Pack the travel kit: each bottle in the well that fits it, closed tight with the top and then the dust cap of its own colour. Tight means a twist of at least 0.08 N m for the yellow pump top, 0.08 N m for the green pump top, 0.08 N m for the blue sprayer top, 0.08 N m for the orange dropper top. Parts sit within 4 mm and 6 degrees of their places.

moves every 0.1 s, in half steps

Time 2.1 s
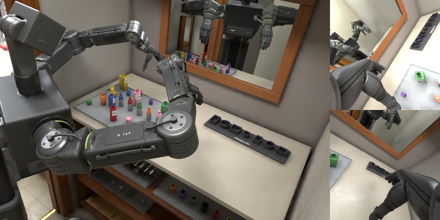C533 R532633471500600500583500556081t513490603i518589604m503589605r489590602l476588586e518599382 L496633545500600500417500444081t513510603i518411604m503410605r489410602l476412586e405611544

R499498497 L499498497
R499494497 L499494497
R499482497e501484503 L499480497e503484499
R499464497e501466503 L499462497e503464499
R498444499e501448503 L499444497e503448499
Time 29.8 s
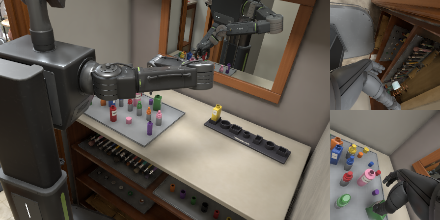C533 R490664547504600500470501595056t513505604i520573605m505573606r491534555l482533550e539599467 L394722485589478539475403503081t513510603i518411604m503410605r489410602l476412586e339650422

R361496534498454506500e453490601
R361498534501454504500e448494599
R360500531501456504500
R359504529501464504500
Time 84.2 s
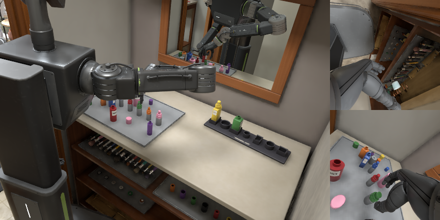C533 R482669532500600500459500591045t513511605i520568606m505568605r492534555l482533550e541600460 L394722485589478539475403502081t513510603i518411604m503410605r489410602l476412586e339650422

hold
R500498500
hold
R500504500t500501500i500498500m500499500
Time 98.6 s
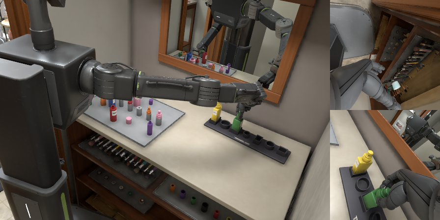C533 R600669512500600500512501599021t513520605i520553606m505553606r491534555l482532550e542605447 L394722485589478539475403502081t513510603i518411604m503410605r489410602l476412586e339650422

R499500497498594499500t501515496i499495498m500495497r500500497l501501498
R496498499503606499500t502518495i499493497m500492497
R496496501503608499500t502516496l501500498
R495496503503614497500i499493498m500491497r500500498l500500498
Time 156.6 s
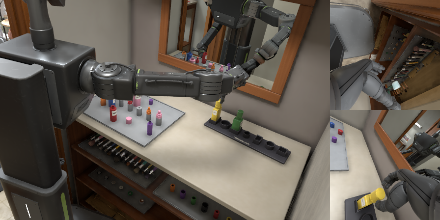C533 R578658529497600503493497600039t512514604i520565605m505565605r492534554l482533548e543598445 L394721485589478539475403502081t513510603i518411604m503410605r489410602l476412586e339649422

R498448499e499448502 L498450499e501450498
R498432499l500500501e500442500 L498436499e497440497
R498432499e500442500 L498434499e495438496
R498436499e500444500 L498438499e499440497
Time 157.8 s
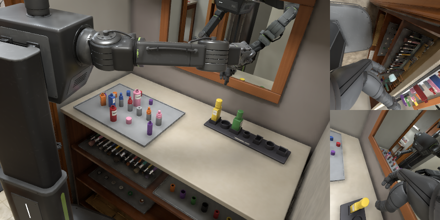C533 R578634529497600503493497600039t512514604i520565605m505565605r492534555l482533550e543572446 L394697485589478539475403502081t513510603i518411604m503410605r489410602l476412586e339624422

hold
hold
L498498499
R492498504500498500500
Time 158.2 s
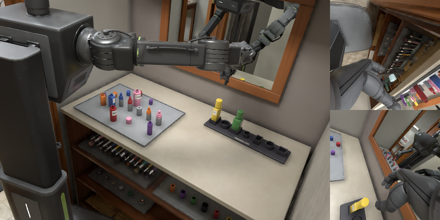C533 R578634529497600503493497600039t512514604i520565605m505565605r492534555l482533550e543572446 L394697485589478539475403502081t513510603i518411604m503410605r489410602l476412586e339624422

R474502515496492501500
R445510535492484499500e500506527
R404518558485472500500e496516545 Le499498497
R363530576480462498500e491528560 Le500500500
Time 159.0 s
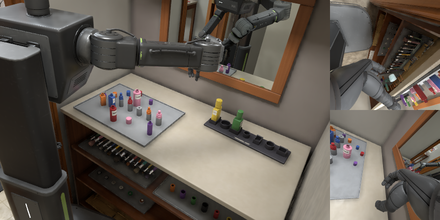C533 R541643548503599485461515591039t512514604i520565605m506565605r492534555l482533550e540581463 L394696485589478539475403503081t513510603i518411604m503410605r489410602l476412586e339624422

R263540567496468492500e450608579
R279524556508480496500e441624559
R305508545515496499500e434630542
R342494534520510504500e430628524
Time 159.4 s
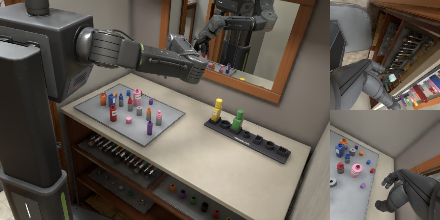C533 R504648558508599486448516584039t512514604i520565605m506565605r492534555l482533550e531599474 L394696485589478539475403503081t513510603i518411604m503410605r489410602l476412586e339624422

R383486524523524507500e431620507
R424482516522530509500e435604494
R455484509518534510500e443586488
R478486503514530509500e456564488
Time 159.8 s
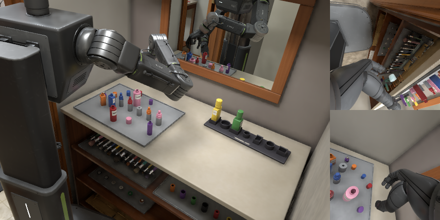C533 R488646562503600497461504592039t512514604i520565605m506565605r492534555l482533550e520617474 L394696485589478539475403503081t513510603i518411604m503410605r489410602l476412586e339624422

R491492501508522507500e469542490
hold
hold
L500500500
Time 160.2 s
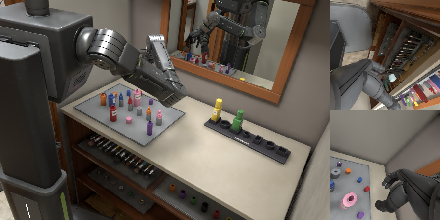C533 R487645563499600500470500595039t512514604i520565605m506565605r492534555l482533550e516623473 L394696485589478539475403503081t513510603i518411604m503410605r489410602l476412586e339624422

hold
hold
hold
hold
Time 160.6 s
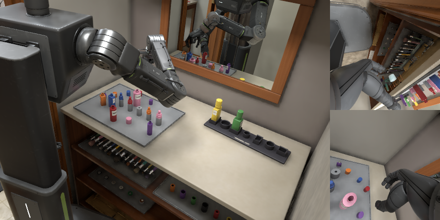C533 R487645563500600500470500595039t512514604i520565605m506565605r492534555l482533550e516623473 L394696485589478539475403503081t513510603i518411604m503410605r489410602l476412586e339624422

hold
R501498496
hold
hold
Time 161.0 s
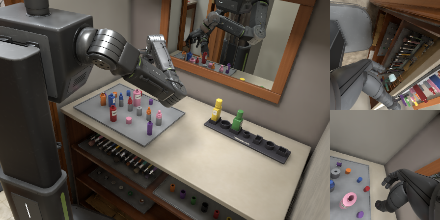C533 R487645563500600500470500595039t512514604i520565605m506565605r492534555l482533550e517622473 L394696485589478539475403503081t513510603i518411604m503410605r489410602l476412586e339624422

hold
hold
B499498503
B494493512
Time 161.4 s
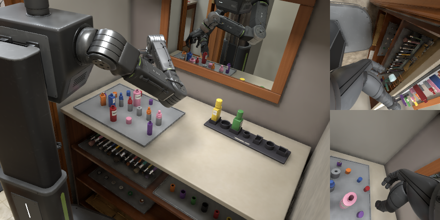C533 R487645563500600500470500595039t512514604i520565605m506565605r492534555l482533550e517622473 L394696485589478539475403503081t513510603i518411604m503410605r489410602l476412586e339624422

B488486526
B481477540
B476470552
B472463563
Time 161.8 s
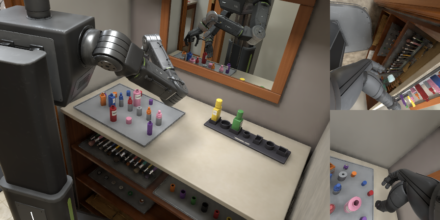C533 R480645561500600500460500592039t512514604i520565605m506565605r492534555l482533550e519623474 L395697474585478548474403500081t513510603i518411604m503410605r489410602l476412586e348624406

B469459571
B466455577
B465454579
B465453580
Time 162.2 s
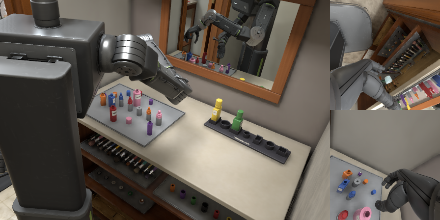C533 R467645555500600500441500581039t512514604i520565605m506565605r492534555l482533550e523622479 L403697452573478565475403495081t513510603i518411604m503410605r489410602l476412586e370624376

B466455577
B468458573
B472462565
B476468555
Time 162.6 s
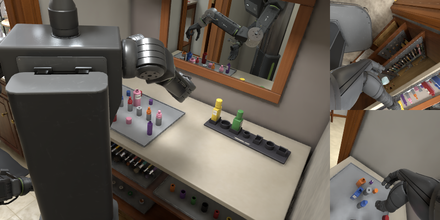C533 R456645547500600500426500567039t512514604i520565605m506565605r492534555l482533550e526622484 L414696433558478579477403489081t513510603i518411604m503410605r489410602l476412586e397624352

B481476542
B487484529
B493492515
hold
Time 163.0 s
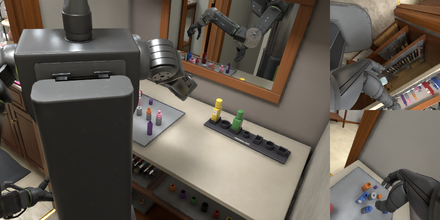C533 R451645543499600500420500560039t512514604i520565605m506565605r492534555l482533550e526622487 L420696426550478584478403487081t513510603i518411604m503410605r489410602l476412586e411624343

hold
hold
hold
hold
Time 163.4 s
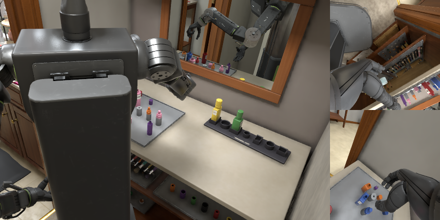C533 R451645543500600500420500560039t512514604i520565605m506565605r492534555l482533550e527622487 L420697426550478584478403488081t513510603i518411604m503410605r489410602l476412586e411624343

R497530497e506496500
R490562499500498500500e505502497
R485592501e497512491
R484600503500496500500
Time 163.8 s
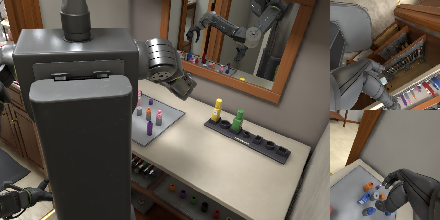C533 R450653543500600500420500560039t512514604i520565605m506565605r492534555l482533550e527623486 L420696426550478584478403487081t513510603i518411604m503410605r489410602l476412586e411624343

R484592503
R489578503
R492550499
R496524499
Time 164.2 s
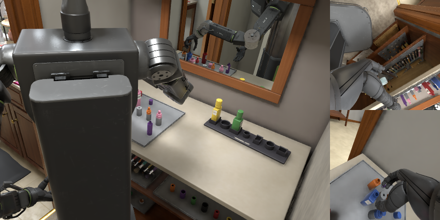C533 R448666544500600499419500559039t512514604i520565605m506565605r492534555l482533550e524626484 L420696426550478584478403488081t513510603i518411604m503410605r489410602l476412586e411624343

hold
hold
hold
hold
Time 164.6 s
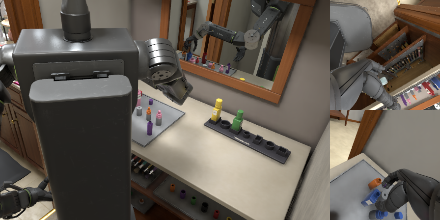C533 R447667544500600500419500559039t512514604i520565605m506565605r492534555l482533550e524627484 L420696426550478584478403488081t513510603i518411604m503410605r489410602l476412586e411624343

Re490514491
Re479526481
Re467536471
hold
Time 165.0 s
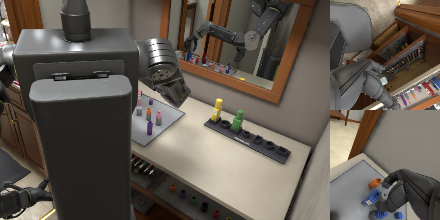C533 R447667544500600500419500558039t512514604i520565605m506565605r492534555l482533550e521630482 L420696426550478584478403488081t513510603i518411604m503410605r489410602l476412586e411624343

hold
hold
hold
R500502500i500499500
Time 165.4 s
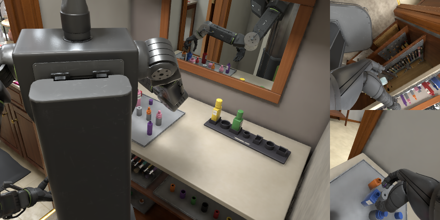C533 R447667544500600500419500559039t512514604i520565605m506565605r492534555l482533550e519631480 L420696426550478584478403487081t513510603i518411604m503410605r489410602l476412586e411624343

R498510499503500499500t500505500i500495500m500496500
R497522497
R497528495m500496500
R497530495t501503500i499498500m500499500
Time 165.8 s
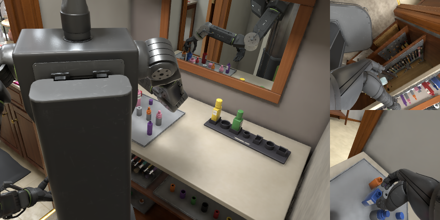C533 R447670544500600501419500559030t512518604i520560605m505561605r492534555l482533550e519632479 L420696426550478584478403487081t513510603i518411604m503410605r489410602l476412586e411624343

R499522496t501509499i499495499m500496499r500500499l501500499
Rt500501500i500499500m500499500r499500500l501500500
Ri500501500l500500501
Rr500500501
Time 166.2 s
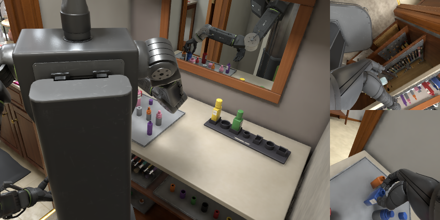C533 R447673544500600501419500559025t513521604i520558605m506559605r491534555l482533550e519633479 L420696426550478584478403487081t513510603i518411604m503410605r489410602l476412586e411624343

Ri500502500
hold
hold
hold
